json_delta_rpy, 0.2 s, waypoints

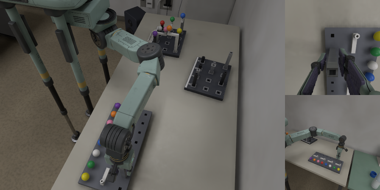R 508 -564 85, 0 0 -100, -100 1 0, 32. Base. Camera 667 -814 876, -19 60 -78, 96 28 -1

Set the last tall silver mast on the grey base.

{"arm": {"position": {"x": 0.0, "y": 0.0, "z": -12.0}}, "base": {"forward": 0.0, "left": -0.1, "turn_left": 0.0}}
